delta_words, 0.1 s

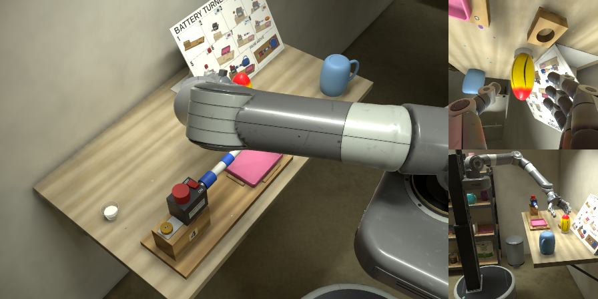R -1 925 1001, 29 62 73, -93 0 38, 91, tips 0 -59 176, 30 56 178, 0 56 178, -30 56 178. Base. Camera 1056, -2 77 64, 100 3 0

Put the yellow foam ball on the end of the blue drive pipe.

R right 10 down 15 away 17 tipaway 0 open 1t500499500i500500500m500500500r500500500 B500500500
